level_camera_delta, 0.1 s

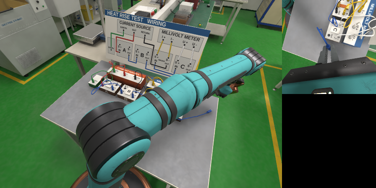R 302 498 409, -46 89 -4, -9 0 100, 12. Camera 1484, 1 76 65, 100 -2 0

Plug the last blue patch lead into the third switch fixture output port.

R470499484501533517488
